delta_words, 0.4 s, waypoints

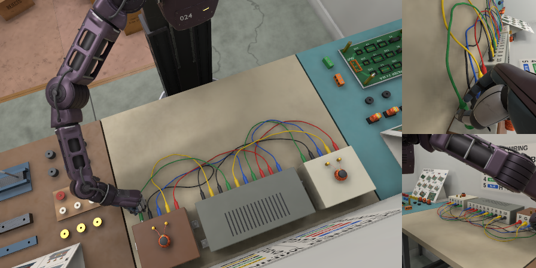R -244 926 92, 21 81 -54, 93 0 36, 6, tips 13 26 105, 13 53 106, 5 36 61, -8 34 55, -18 33 50. Base. Camera 965, -5 93 36, 100 5 0

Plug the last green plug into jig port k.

R left 3 down 4 away 6 tipnear 2 cw 2 tipright 1 open 1t500500500i500500500m500501501r500500500l500500500 B500500500
